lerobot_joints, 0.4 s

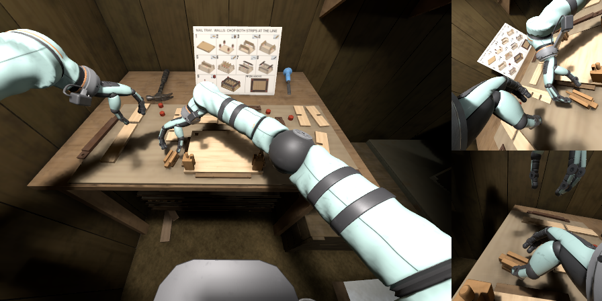R joints 89 2 -54 36 134 -84 3, 489 188 66, -55 16 -82, 28 96 0, 40, tips 13 13 105, 17 65 105, 3 65 105. L joints 78 88 -55 112 113 -70 36, 511 269 181, 0 0 -100, -87 50 0, 40, tips 13 -13 104, 18 -66 106, 4 -65 105. Torso joints 224. Base. Head 1 42. Camera 154 3 463, 63 1 -77, 1 -100 0
{"right_j1.pos": 88.7, "right_j2.pos": 1.8, "right_j3.pos": -53.8, "right_j4.pos": 36.5, "right_j5.pos": 133.7, "right_j6.pos": -83.8, "right_j7.pos": 2.9, "right_grip.pos": 50, "right_thumb_x.pos": 12.8, "right_thumb_y.pos": 12.9, "right_thumb_z.pos": 104.7, "right_index_x.pos": 17.4, "right_index_y.pos": 65.4, "right_index_z.pos": 105.1, "right_middle_x.pos": 2.9, "right_middle_y.pos": 65.5, "right_middle_z.pos": 105.3, "left_j1.pos": 78.2, "left_j2.pos": 88.4, "left_j3.pos": -55.0, "left_j4.pos": 112.0, "left_j5.pos": 112.7, "left_j6.pos": -70.4, "left_j7.pos": 35.7, "left_grip.pos": 49, "left_thumb_x.pos": 12.8, "left_thumb_y.pos": -13.1, "left_thumb_z.pos": 104.4, "left_index_x.pos": 18.0, "left_index_y.pos": -65.6, "left_index_z.pos": 105.6, "left_middle_x.pos": 3.8, "left_middle_y.pos": -65.4, "left_middle_z.pos": 105.3, "t1.pos": 224.4, "forward.pos": 0.0, "left.pos": 0.0, "turn_left.pos": 0.0, "pan.pos": 0.5, "tilt.pos": 42.0}

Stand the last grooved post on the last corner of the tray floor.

{"right_j1.pos": 87.6, "right_j2.pos": 1.3, "right_j3.pos": -53.9, "right_j4.pos": 36.3, "right_j5.pos": 133.0, "right_j6.pos": -83.2, "right_j7.pos": 2.0, "right_grip.pos": 50, "right_thumb_x.pos": 12.4, "right_thumb_y.pos": 13.4, "right_thumb_z.pos": 104.3, "right_index_x.pos": 17.4, "right_index_y.pos": 65.5, "right_index_z.pos": 105.1, "right_middle_x.pos": 3.0, "right_middle_y.pos": 65.5, "right_middle_z.pos": 105.3, "left_j1.pos": 78.2, "left_j2.pos": 88.4, "left_j3.pos": -55.0, "left_j4.pos": 111.9, "left_j5.pos": 112.7, "left_j6.pos": -70.4, "left_j7.pos": 35.7, "left_grip.pos": 49, "left_thumb_x.pos": 13.0, "left_thumb_y.pos": -13.2, "left_thumb_z.pos": 104.4, "left_index_x.pos": 17.9, "left_index_y.pos": -64.7, "left_index_z.pos": 105.6, "left_middle_x.pos": 3.8, "left_middle_y.pos": -65.5, "left_middle_z.pos": 105.3, "t1.pos": 224.4, "forward.pos": 0.1, "left.pos": 0.0, "turn_left.pos": 0.0, "pan.pos": 0.6, "tilt.pos": 42.0}
